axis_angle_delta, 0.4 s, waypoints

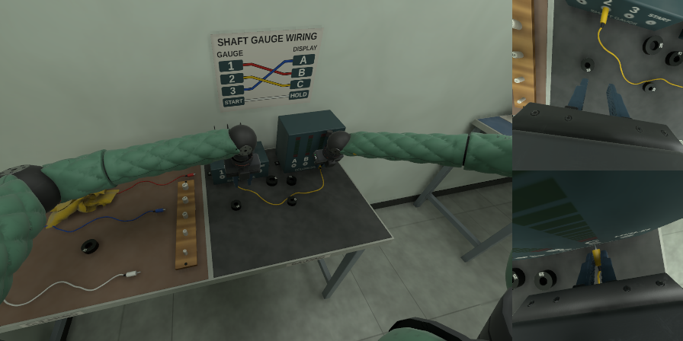R 800 -463 53, 42 0 -91, 0 -100 0, 12. L 680 -96 153, 14 0 -99, 0 -100 0, 35. Base. Camera 145 -24 743, 69 -16 -70, -22 -98 0

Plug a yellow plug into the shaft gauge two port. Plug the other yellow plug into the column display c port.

right position: 0.5 0.1 0.0; gripper: 0.0
base: 0.0 0.0 0.0
